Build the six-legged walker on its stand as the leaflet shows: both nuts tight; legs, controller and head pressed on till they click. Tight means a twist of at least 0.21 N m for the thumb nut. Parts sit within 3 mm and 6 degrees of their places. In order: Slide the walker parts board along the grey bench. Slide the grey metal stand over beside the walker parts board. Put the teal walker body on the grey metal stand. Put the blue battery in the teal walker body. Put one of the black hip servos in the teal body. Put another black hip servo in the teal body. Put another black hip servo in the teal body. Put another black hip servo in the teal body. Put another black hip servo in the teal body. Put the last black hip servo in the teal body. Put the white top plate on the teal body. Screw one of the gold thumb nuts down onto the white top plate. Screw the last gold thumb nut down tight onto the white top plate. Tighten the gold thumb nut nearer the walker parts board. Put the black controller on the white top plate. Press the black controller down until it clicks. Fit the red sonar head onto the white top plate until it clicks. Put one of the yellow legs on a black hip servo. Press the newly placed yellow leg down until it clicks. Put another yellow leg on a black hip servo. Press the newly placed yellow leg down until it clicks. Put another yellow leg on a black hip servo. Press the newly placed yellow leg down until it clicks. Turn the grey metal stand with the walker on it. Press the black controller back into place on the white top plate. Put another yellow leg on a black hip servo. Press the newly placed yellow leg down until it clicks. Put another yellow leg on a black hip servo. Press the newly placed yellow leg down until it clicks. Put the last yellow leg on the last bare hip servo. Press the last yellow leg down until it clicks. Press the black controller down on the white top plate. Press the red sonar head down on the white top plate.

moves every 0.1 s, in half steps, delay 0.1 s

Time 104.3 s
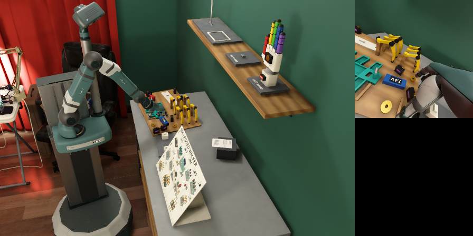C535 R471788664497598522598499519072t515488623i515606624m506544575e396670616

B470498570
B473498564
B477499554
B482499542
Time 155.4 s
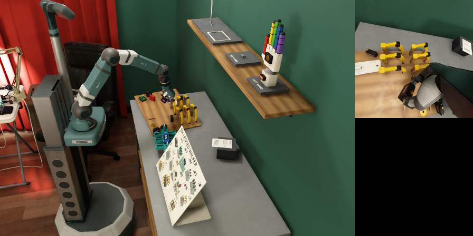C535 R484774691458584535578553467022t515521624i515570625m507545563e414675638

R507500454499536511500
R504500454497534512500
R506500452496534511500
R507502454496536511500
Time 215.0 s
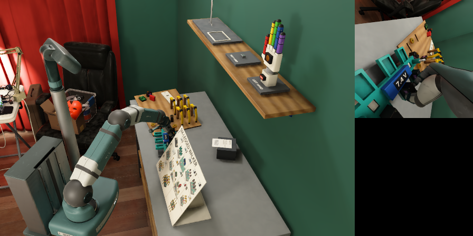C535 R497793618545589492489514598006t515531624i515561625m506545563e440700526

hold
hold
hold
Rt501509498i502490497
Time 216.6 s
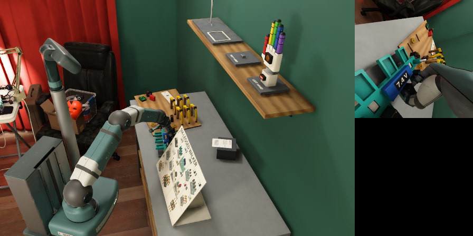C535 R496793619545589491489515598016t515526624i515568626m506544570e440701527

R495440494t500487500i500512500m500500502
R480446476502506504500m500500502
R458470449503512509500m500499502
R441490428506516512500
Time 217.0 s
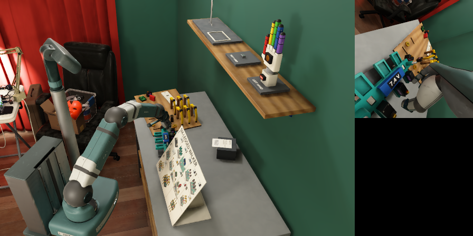C535 R493782615543590491492513599033t515514624i515580626m506544573e438693523

R434498420508518513500
R432500419505518513500
R432500419505518513500
R434500420505516513500
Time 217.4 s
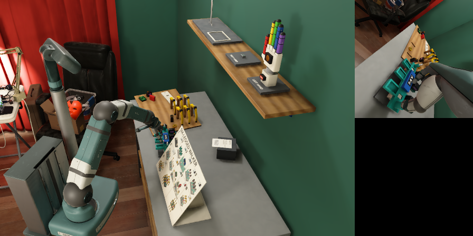C535 R479782598534594492503508600034t515513624i515580626m507543574e431679512

R434500420505516513500
R439500426505516513500
R447500436504514512500
R456500448502510511500
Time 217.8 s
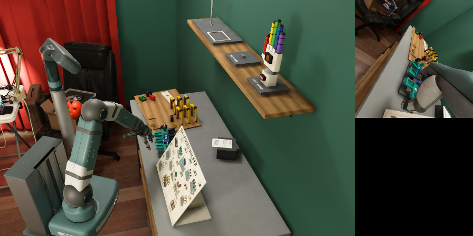C535 R465782582524597493514503599034t515513624i515580626m507543574e423669500

R467500463502508508500
R480500476
hold
R498500499
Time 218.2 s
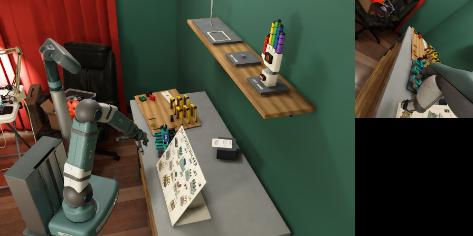C535 R459782575519598494519503598034t515513624i515580626m507543574e420666494

hold
hold
B499500498
B497500493
B493500486
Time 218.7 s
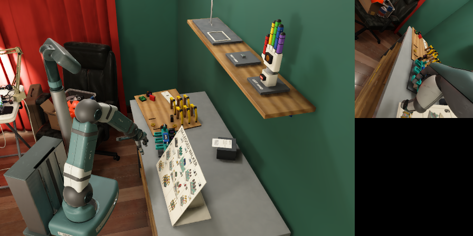C535 R459782575519598493519503598034t515513624i515580626m507543574e420665494

B489500478
B485500470
B482501463
R501500498500502500500 B479501456
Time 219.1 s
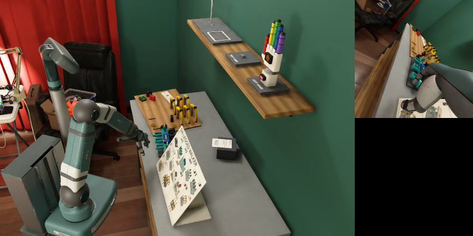C535 R461782572519598492525503597034t515513624i515580626m507543574e417665493

B475501450
B472501444
R500498500 B469502438
B467502433
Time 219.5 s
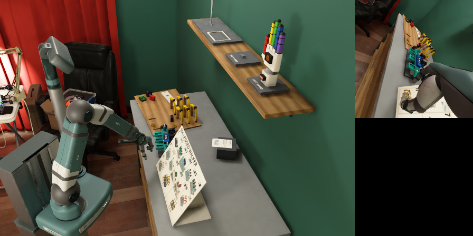C535 R466782563517598490539503592034t515513624i515580626m507543574e411665493

B465502429
B463503426
B461503422
B460503420
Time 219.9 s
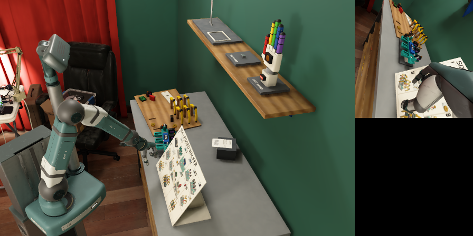C535 R471782550515598486558503582034t515513624i515580626m507543574e402665493

B459503418
R500500498 B458504416
B458504415
B458504417
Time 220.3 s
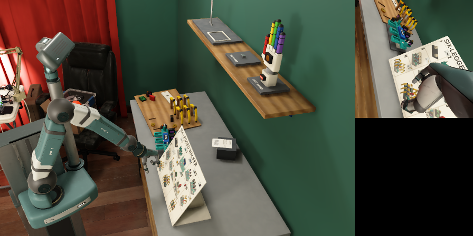C535 R473782534511598483576503565034t515513624i515580626m507543574e392665496

B459503419
B460503420
B461503421
B462503423
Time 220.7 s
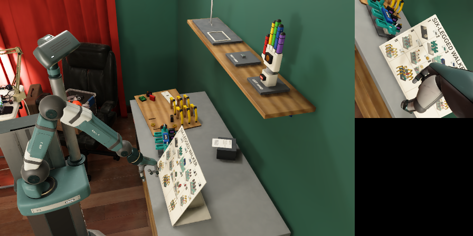C535 R471782519506598481590503544034t515513624i515580626m507543574e383665501

B463503428
B465503431
B468503437
B471502442
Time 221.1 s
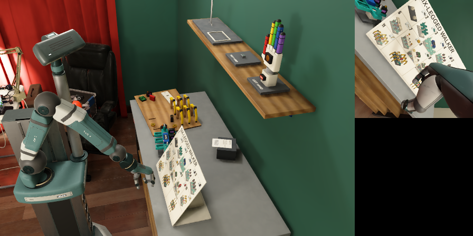C535 R465782506502598480597503523034t515513624i515580626m507543574e376665508

R500500500 B474502449
R501500502 B477502454
B480502460
B483501467
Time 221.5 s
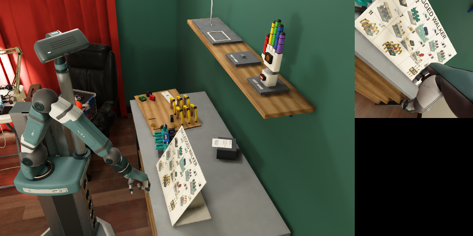C535 R460782497498598480600503507034t515513624i515580626m507543574e372665514

B487501474
R500500500 B491501480
R500500500 B494501487
R500500500500500500500
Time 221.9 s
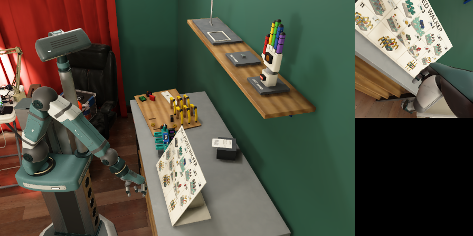C535 R457782493497598480600503499034t515513624i515580626m507543574e370665517

B496501503
R500500500 B490501512
B483501525
B476500538
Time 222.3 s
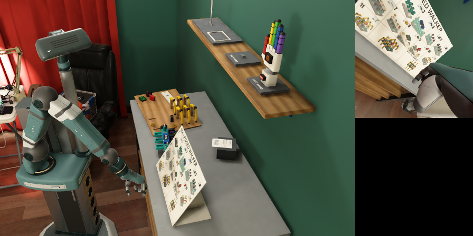C535 R457782496497598480600503499034t515513624i515580626m507543574e371665520

R500500503 B470499549
B464499559
B458498567
B453497574
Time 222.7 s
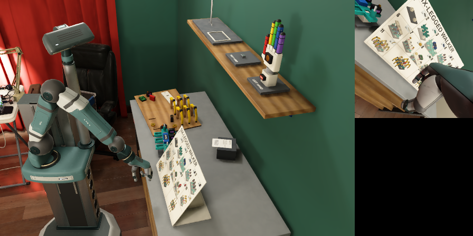C535 R463782522499598480599503511034t515513624i515580626m507543574e374665536

R500498503 B450496580
B447495583
B444495585
B442494586
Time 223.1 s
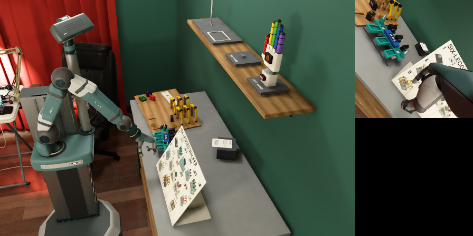C535 R465782571503598480595503532034t515513624i515580626m507543574e375665565

B441494586
B442494583
B444494580
B446495577
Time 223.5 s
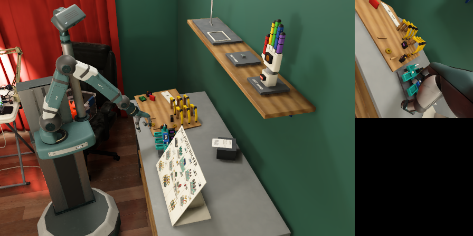C535 R453782626508598482584503554034t515513624i515580626m507543574e368665598

B448495571
B451496566
B456496559
R500500498 B462497551
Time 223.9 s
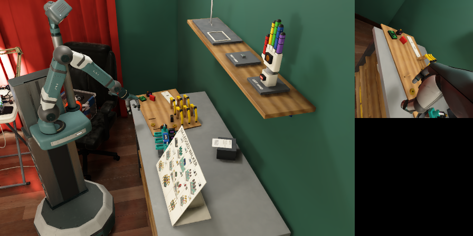C535 R432782673512598484570503572034t515513624i515580626m507543574e355665626

B468497543
R500500498 B474498534
B480498525
B487498516
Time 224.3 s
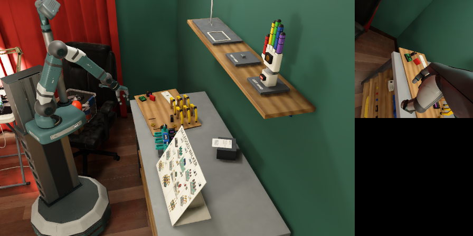C535 R413782698514598486559503581034t515513624i515580626m507543574e343665642

R500500498 B494498508
hold
hold
hold
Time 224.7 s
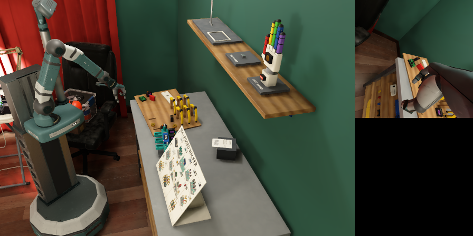C535 R409782703515598486557503582034t515513624i515580626m507543574e340665645

R509502514502502500500 B500500500
R521504529504504503500
R532508545505506505500
R540508557505508505500
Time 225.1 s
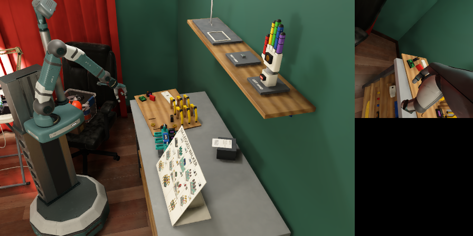C535 R411782706514598487558503581034t515513624i515580626m507543574e342667647

R548510566507510505500
R555510574509510506500
R558510580509510506500
R556510580509512506500
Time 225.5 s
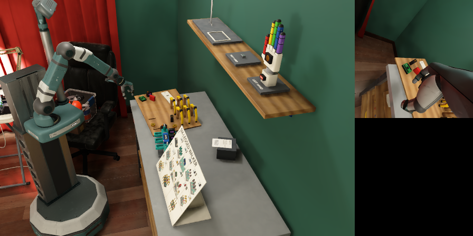C535 R421784720508599491563502577034t515513624i515580626m507543574e351674655

R556512580509512506500
R558512580511512506500
R558512580511512506500
R556512578509512506500
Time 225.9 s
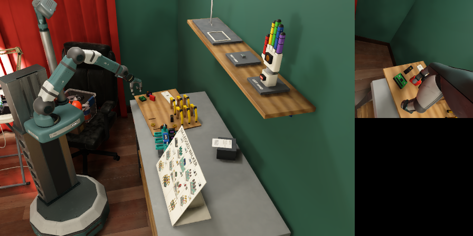C535 R433787737502600497570501572034t515513624i515580626m507543574e360686665

R556510578509512506500
R555510576509512506500
R548512566509510504500
R538512554507508503500
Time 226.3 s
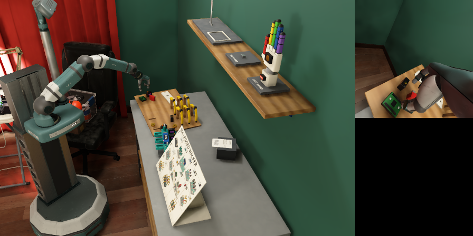C535 R445789754496600502576501565034t515513624i515580626m507543574e368704675

R522518533506506501500
R510526512
R504518503
hold
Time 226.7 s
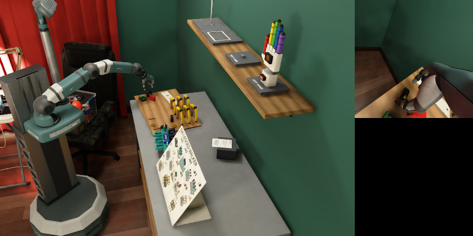C535 R450793762495600506579501562034t515513624i515580626m507543574e372717679

hold
hold
hold
R500510498500502500500
R501524496502502500500
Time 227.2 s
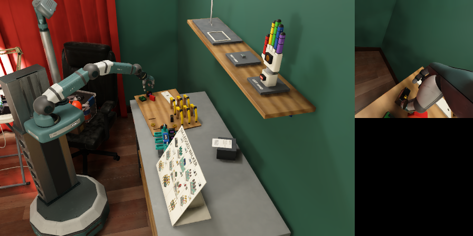C535 R450794762495600506579500562034t515513624i515580626m507543574e372717679

R501532496502502500500
R500530498
R500526500
R500522500
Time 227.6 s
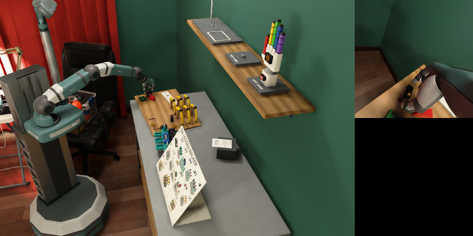C535 R450800762495600507579500561034t515513624i515580626m507543574e372719679

R498512500
hold
hold
Rt500506500i500495500
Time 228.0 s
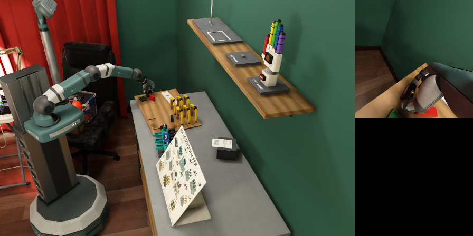C535 R450803762495600507579500561034t515513624i515580626m507543574e373721680

hold
Rt500506500i500495500
Rt500504500i500495500
Rt500504500i500494500
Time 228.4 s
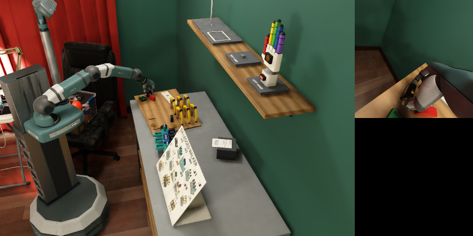C535 R450803762495600507579500561026t515518624i515576626m507543574e373721680

Ri500494500
Rt499500500i500498500
Rt500507499i501492498m500500499
Rt501515497i502485496m500500497
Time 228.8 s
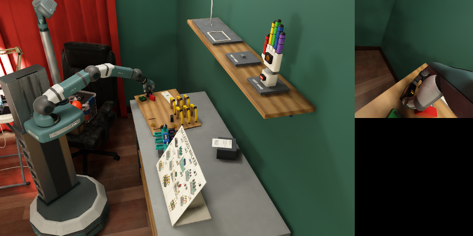C535 R450803762495600507579500561023t515520624i515572626m507543574e373721680

Rt502520495i502481494
Rt502520495i502482495m500500497
Rt502521495i502482495m500500497
Rm500500497
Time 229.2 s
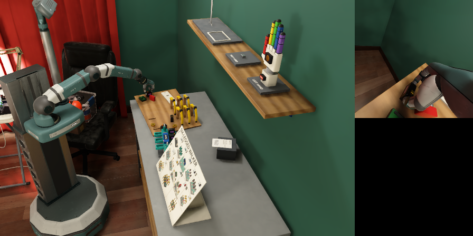C535 R450803762495600507579500561021t515521624i515570625m507543571e373721680

Ri502481495m500500497
hold
Rt501517496i502484496m500500497
R500500500496496497500t501513498i502488498m500500497
